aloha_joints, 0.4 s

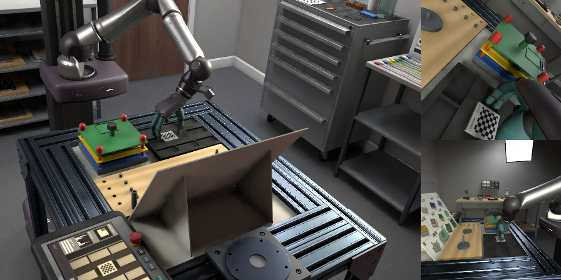R joints -68 58 -60 86 12 71 102, 514 153 877, 0 -2 -100, 3 -100 2, 58, tips 15 10 124, 24 83 125, 6 83 125, -10 40 66, -21 39 59. Torso joints 615. Base. Camera 1597 -443 1643, -69 49 -53, 53 84 9
[-1.183, 1.005, -1.043, 1.496, 0.205, 1.234, 1.788, 0.61, 0.015, 0.010, 0.124, 0.024, 0.083, 0.125, 0.006, 0.083, 0.125, -0.010, 0.040, 0.066, -0.021, 0.039, 0.059, 0.615, 0.000, 0.000, 0.000]

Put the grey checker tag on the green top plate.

[-1.181, 1.012, -1.038, 1.497, 0.209, 1.226, 1.791, 0.61, 0.015, 0.010, 0.124, 0.024, 0.083, 0.125, 0.006, 0.084, 0.125, -0.010, 0.040, 0.066, -0.021, 0.039, 0.059, 0.615, 0.000, 0.000, 0.001]
